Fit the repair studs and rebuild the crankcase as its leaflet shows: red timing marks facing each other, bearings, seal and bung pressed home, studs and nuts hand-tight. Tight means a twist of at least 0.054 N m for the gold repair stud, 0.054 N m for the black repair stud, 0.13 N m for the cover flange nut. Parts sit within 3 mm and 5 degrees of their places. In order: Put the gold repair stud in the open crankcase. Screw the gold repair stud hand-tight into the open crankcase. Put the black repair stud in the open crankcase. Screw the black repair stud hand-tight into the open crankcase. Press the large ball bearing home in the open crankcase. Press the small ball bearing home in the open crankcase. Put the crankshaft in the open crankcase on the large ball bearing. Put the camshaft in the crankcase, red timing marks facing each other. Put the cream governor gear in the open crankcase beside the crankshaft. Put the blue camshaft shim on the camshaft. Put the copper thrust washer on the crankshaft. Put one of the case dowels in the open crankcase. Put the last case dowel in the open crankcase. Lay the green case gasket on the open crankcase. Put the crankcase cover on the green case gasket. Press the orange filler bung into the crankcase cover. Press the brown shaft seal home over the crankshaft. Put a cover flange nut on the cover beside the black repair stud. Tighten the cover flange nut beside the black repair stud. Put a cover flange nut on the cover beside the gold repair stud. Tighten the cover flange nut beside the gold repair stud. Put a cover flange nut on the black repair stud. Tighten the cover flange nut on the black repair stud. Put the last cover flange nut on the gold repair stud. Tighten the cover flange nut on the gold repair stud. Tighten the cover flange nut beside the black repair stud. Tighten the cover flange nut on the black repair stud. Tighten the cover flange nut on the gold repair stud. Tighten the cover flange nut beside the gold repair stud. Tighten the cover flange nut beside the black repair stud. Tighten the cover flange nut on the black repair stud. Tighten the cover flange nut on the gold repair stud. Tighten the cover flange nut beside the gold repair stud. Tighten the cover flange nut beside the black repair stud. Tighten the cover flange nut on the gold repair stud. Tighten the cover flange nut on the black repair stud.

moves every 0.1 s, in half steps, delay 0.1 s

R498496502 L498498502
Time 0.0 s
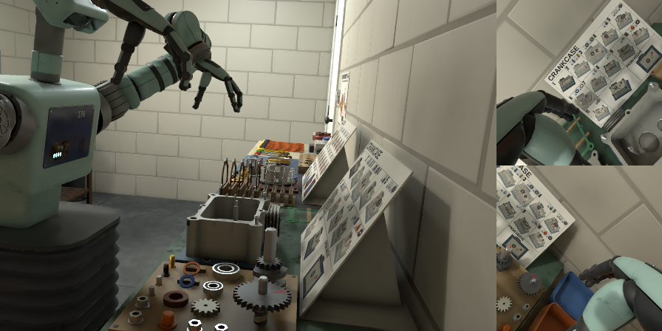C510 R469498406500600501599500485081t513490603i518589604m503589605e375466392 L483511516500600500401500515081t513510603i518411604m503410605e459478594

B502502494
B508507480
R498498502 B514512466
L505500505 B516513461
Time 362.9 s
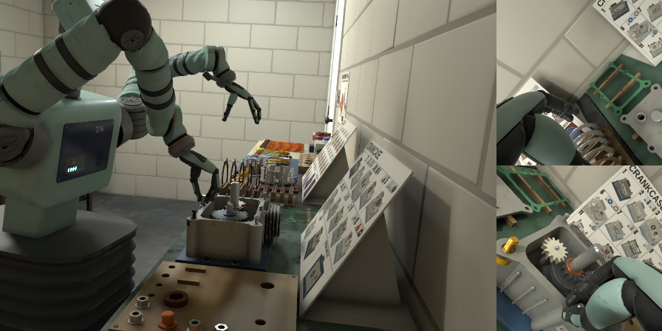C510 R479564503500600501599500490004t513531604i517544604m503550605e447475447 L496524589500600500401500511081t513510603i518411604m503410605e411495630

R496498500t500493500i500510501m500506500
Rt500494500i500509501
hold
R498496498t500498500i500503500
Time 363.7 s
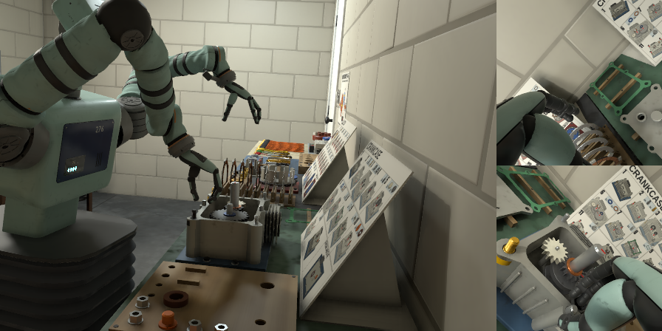C510 R479564503500600501599500490021t513522604i517556605m503557605e447474447 L496524589500600500401500511081t513510603i518411604m503410605e411495630

R498480498
R500482498
hold
hold
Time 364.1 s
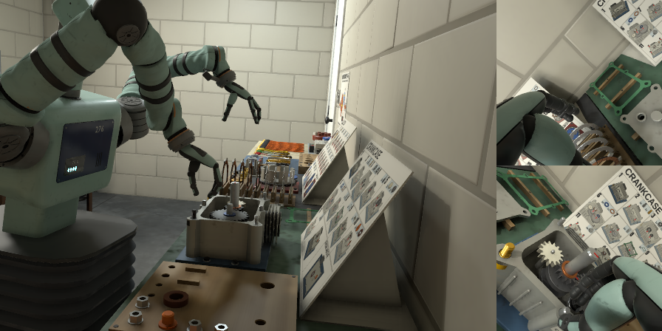C510 R479561503500600501599500490022t513522604i517556605m503557605e445473445 L496524589500600500401500511081t513510603i518411604m503410605e411495630

hold
Lm500501500
Li498500500m500516499
Li497500500m500537488
Li496500500m501548468
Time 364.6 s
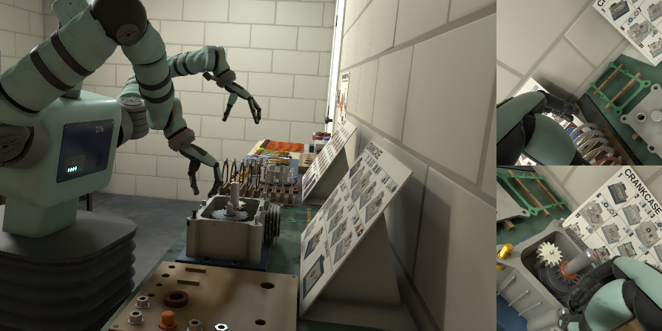C510 R479560503500600501599500490022t513522604i517556605m503557605e445473445 L496524589500600500401500511081t513510603i517411604m503414605e411495630

Li497500500m502537463
Li498500500m501517472
hold
Lm500502494
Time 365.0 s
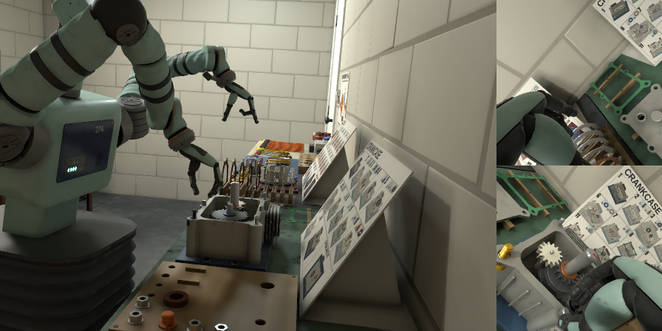C510 R479560503500600501599500490022t513522604i517556605m503557605e445473445 L496524589500600500401500511061t513510603i514411604m505462570e411495630

Rt500499500i500501500 Li500501500m500501495
R498488498t500496500i500504500m500504500 L506496496500494500500t500494501i500506501
R498474496 L520496493500486500500t500491499i499510497
R498470474502494498500 L541496489500472500500t500488495i500515490
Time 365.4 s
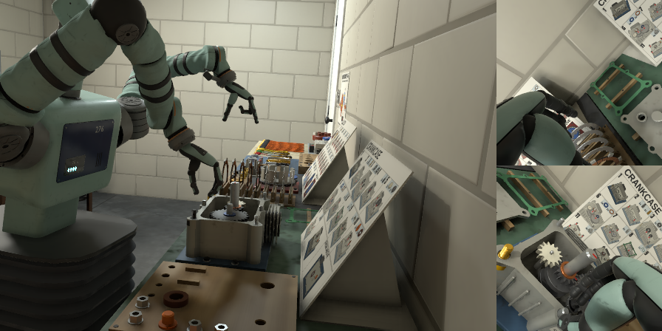C510 R479560503500600500599500490023t513522604i517557605m503557605e445472445 L497524589500600500400500509058t513510604i513413604m505464563e412495630

R500472440502484498500t500498500 L563494486500456500500t500487489i500513487
R504478412500476500500 L577494479502446498500t500488488i500510490
R509488397500472500500 L583496478502444498500t500488491i500509495
R509496393500470500500 L583498482500442498500t500491495i500503498e653562476
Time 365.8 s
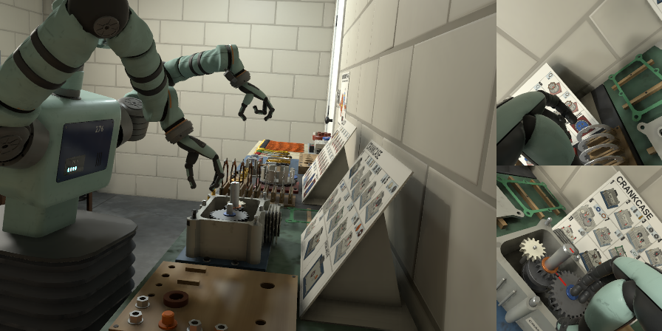C510 R479554492501600501600499501029t513518604i517560605m503561605e441472428 L510524586499600500402499479033t513493595i513431593m505464562e432495629

R507498393498468500500 L581498484500440498500t500498498i501504499e645558456
R505498395498468500500 L581496482502442498500t500497499i500502500e630538437
R503498394498470500500 L583496478504444498500t501496499i501506499
R503496392500470500500 L583496476504444498500t500499500i500501500
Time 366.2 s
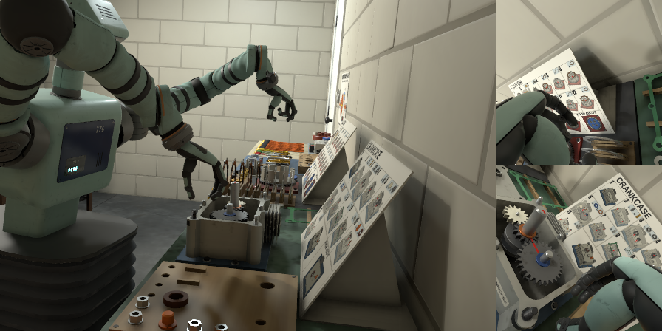C510 R482554468501600501597499525030t513518604i517560605m503561605e428482399 L529524583499600498421498439024t513486591i514436591m505464562e462506620

R507496391500468502500 L581496476504442498500t500497500i500505499e576468407
R509496393498468500500 L581500480504442500500t500500501i500498501e565458397
R509496399498470500500 L583504484504444498500e562464384
R508496413498474500500 L575520485504448496500t500501500e556486382
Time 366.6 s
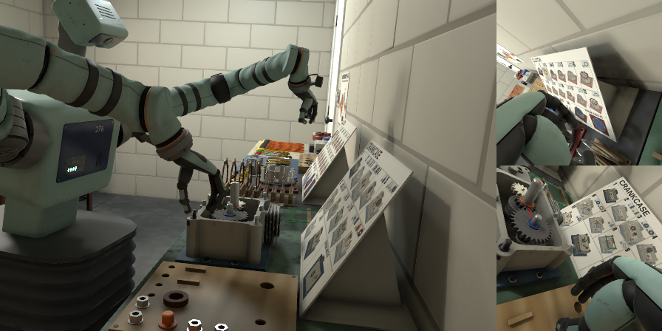C510 R483554444500600501588499547030t513518604i517560605m503561605e410491384 L548525578498600499455498411018t513483590i514440591m505464562e479501600

R505496429498478498500 L565538488502456496500e552508382
R503496450498484500500 L546552493502470496500e538530413
R502496468498490500500 L524560496502484496500
R501496486 L506562502502494496500
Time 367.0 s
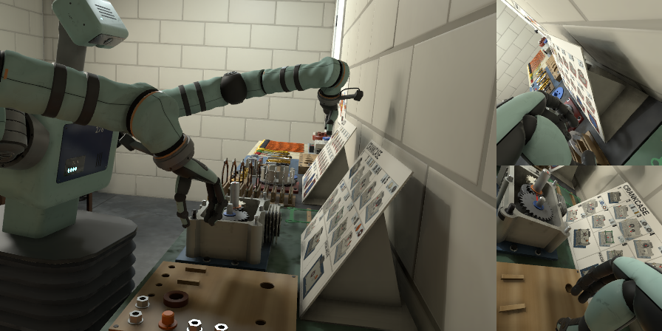C510 R485554427500600501580499561030t513518604i517560605m503561605e403496379 L563533575498600499486499401021t513484591i514437592m505464562e489501577

R498496498 L496562504
L494562504
L496560502
L498560500
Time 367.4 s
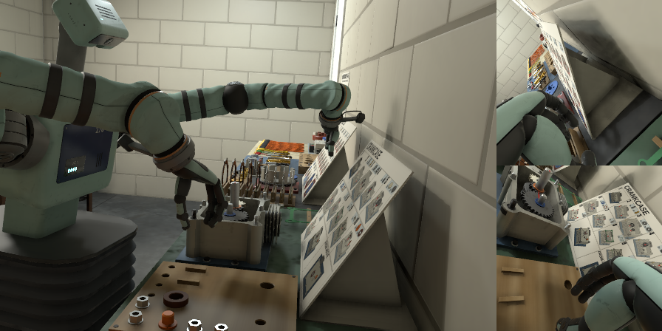C510 R485554425500600500578500562030t513518604i517560605m503561605e402497379 L564548575500600500489500401021t513484591i514437592m505464562e491508579

L498562500
L498560500
L496560500
L496558500
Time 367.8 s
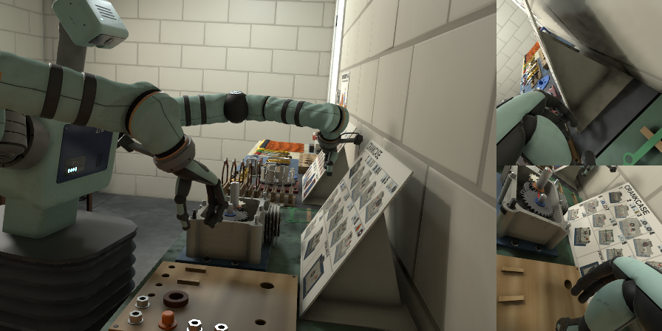C510 R485554425500600500578500562030t513518604i517560605m503561605e402497379 L564562575500600500489500401021t513484591i514437592m505464562e491515580

L496556502
L496546502
L496530500
L496514498
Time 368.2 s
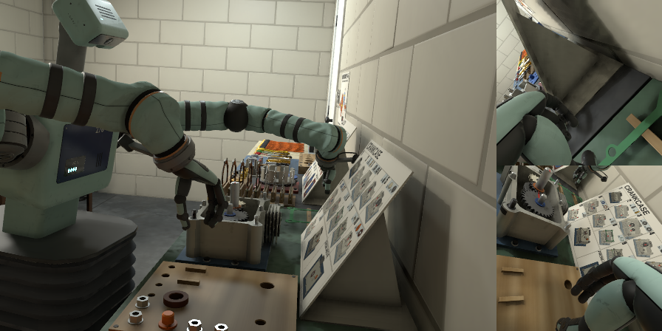C510 R485554425500600500578500562030t513518604i517560605m503561605e402497379 L564575575500600500489500401021t513484591i514437592m505464562e492521581

hold
L496498500
hold
hold
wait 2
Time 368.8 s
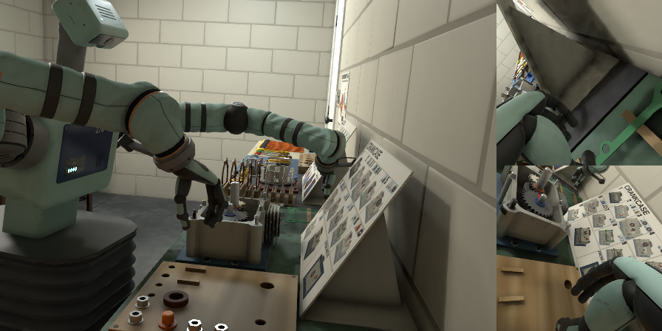C510 R485554425500600500578500562030t513518604i517560605m503561605e402497379 L564577575500600500489500401021t513484591i514437592m505464562e492522580

R498498502
R498498504
hold
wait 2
L496506500
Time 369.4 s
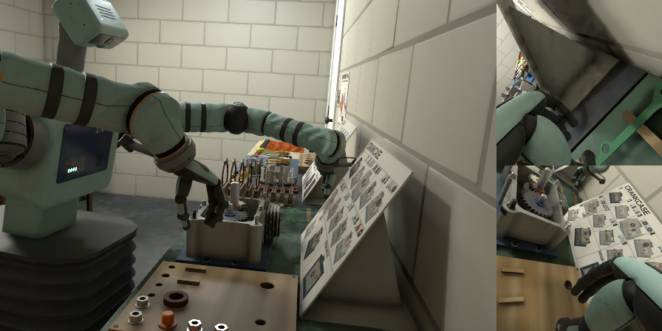C510 R485554426500600500578500562030t513518604i517560605m503561605e403497379 L564577575500600500489500401021t513484591i514437592m505464562e492522580

L496518502
L498532502
L498540500
L498534500498500500500
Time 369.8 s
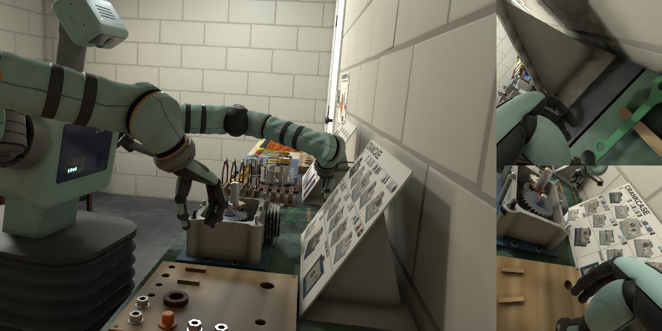C510 R485554426500600500578500562030t513518604i517560605m503561605e402497379 L564582575500600500489500401021t513484591i514437592m505464562e492525580

L496524500
L496518500
L498510498
L498504498
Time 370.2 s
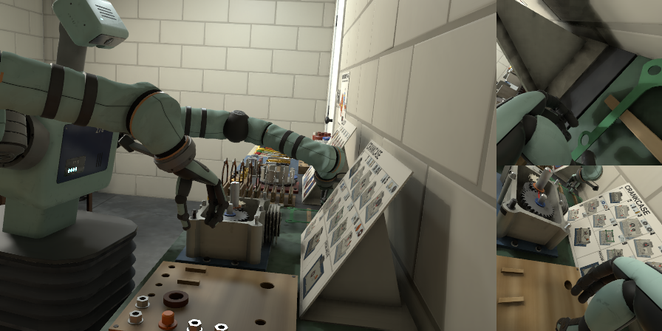C510 R485554426500600500578500562030t513518604i517560605m503561605e402497379 L564589575500600499489499401021t513484591i514437592m505464562e492528579

hold
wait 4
L496496502
hold
hold
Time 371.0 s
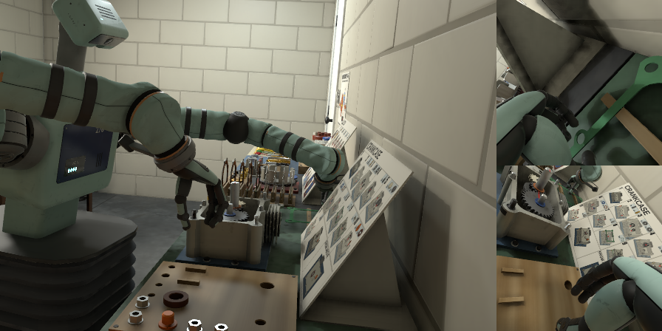C510 R485554426500600500578500562030t513518604i517560605m503561605e402497379 L564590575500600499489499401021t513484591i514437592m505464562e492529578

hold
L496496502
L494496502
hold
hold
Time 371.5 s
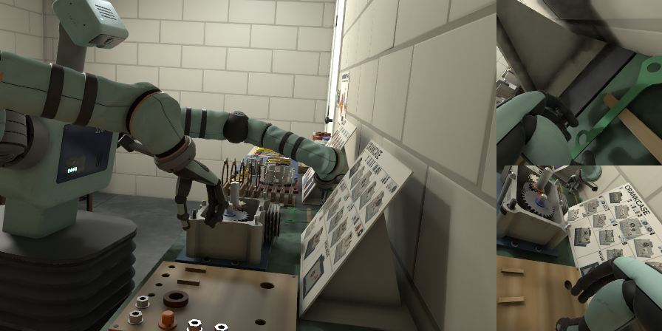C510 R485554426500600500578500562030t513518604i517560605m503561605e402497379 L564590575500600499489499401021t513484591i514437592m505464562e492529579

hold
Lt501495500i500505500
hold
Li501505500
Li501505500
Li501505500
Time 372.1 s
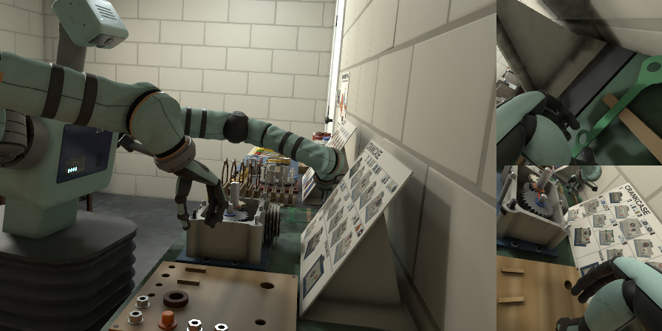C510 R485554426500600500578500562030t513518604i517560605m503561605e402497379 L564590575500600499489499401014t514480591i514442592m505464562e492529579

Lt500498500i500505500
Lt500497500i500505500
Lt500496500i500505500
Lt500496500i500505500
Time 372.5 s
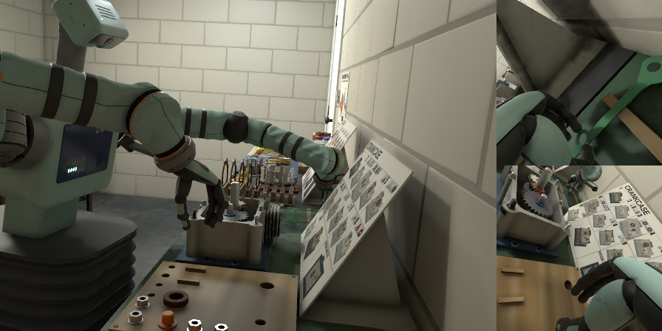C510 R485554426500600500578500562030t513518604i517560605m503561605e402497379 L564590575500600499489499401009t514477591i515447592m505464562e492529579

Lt500500499i500501499
Lt500498498i501503497m500499499
Lt500496498i501505497m501500497
hold
Lt501496499m500500497
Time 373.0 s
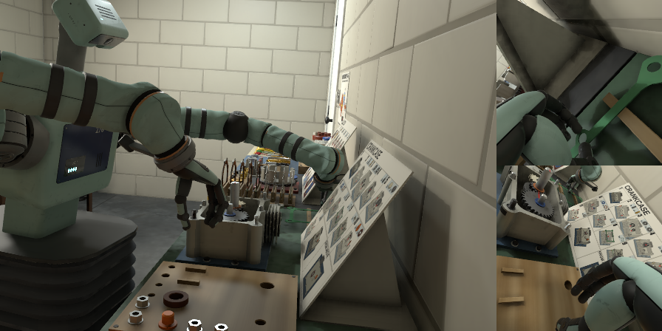C510 R485554426500600500578500562030t513518604i517560605m503561605e402497379 L564590575500600499489499401006t514475590i515450591m505464560e492529579

Lt501498499m500500497
L498500502
L498498502m500500498
L496496502
L496492502
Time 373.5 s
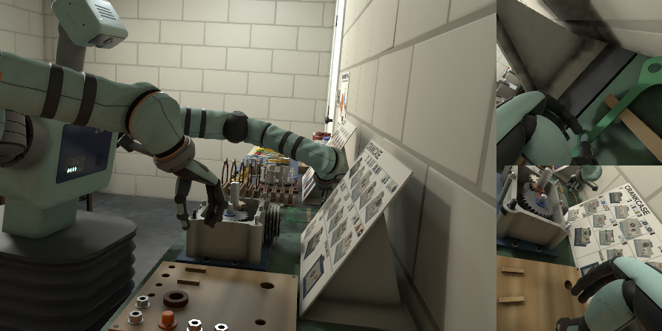C510 R485554426500600500578500562030t513518604i517560605m503561605e403497379 L564589575500600499489499401005t515475590i515450591m505464557e492529579

L496486502
L496480502
L496476500
L496478500
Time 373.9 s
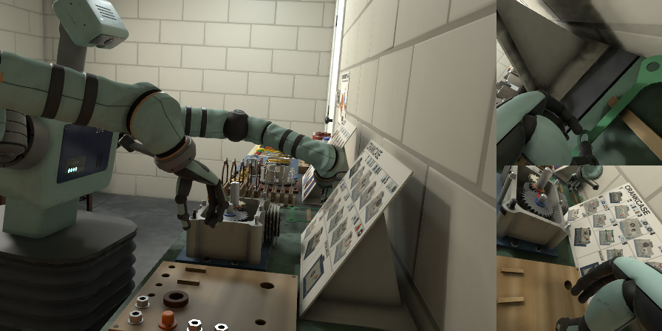C510 R485554426500600500578500562030t513518604i517560605m503561605e402497379 L564587575500600499489499401005t515475590i515450591m505464556e492527580

hold
hold
hold
hold
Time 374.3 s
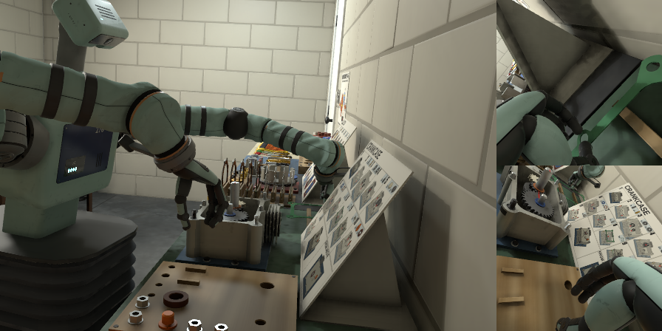C510 R485554426500600500578500562030t513518604i517560605m503561605e402497379 L564585575500600499489499401005t515475590i515450591m505464556e492526580

L494486500
L492470501
L486448501
L482426501
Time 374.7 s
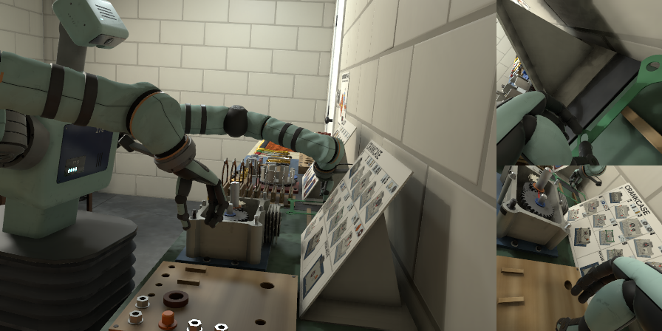C510 R485554426500600500578500562030t513518604i517560605m503561605e402497379 L563581575500600499489499401005t515475590i515450591m505464556e492525582

L476412502
L472406502500502502500
L460410499500512502500
L448422496500522500500
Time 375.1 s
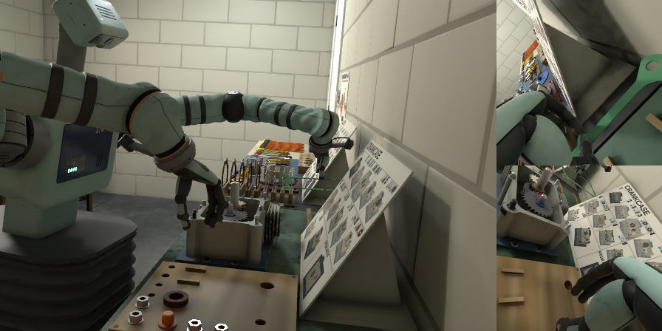C510 R485554426500600500578500562030t513518604i517560605m503561605e402497379 L558562576500600500486500401005t515475590i515451591m505464556e489514588

L439444490500530502500
L437462486500536502500
L440474476500540502500
L445480464500540502500
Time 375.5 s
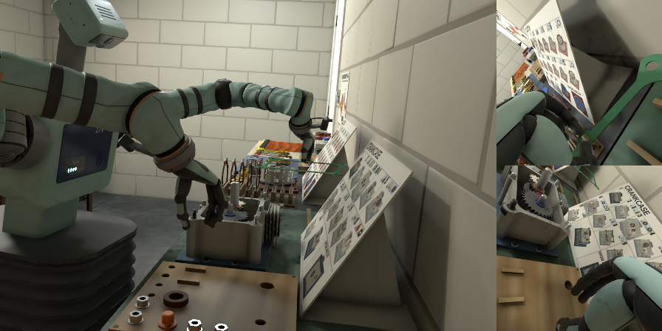C510 R485554426500600500578500562030t513518604i517560605m503561605e403497379 L545551573501600500462500407005t515475590i515451591m505464556e481506600

L454486449500540502500
L461490434498540502500
L465492422498540502500
L468494414500540502500
